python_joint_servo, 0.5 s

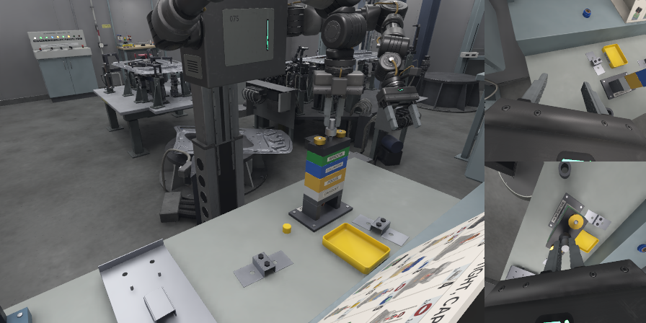R joints 113 5 -114 91 -69 22 -138, 532 -74 284, 0 0 -100, 73 68 0, 15. L joints 94 55 -116 117 -24 -27 -74, 582 235 218, 62 -36 -70, -50 -86 0, 66. Torso joints 894. Base. Camera 953 -681 528, -71 54 -45, 61 79 -2
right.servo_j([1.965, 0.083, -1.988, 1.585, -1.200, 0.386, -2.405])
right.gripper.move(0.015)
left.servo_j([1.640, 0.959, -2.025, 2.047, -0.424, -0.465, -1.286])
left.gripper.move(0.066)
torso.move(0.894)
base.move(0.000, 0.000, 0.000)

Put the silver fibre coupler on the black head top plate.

right.servo_j([1.972, 0.079, -2.009, 1.591, -1.175, 0.389, -2.393])
right.gripper.move(0.007)
left.servo_j([1.643, 0.960, -2.024, 2.049, -0.428, -0.464, -1.283])
torso.move(0.893)
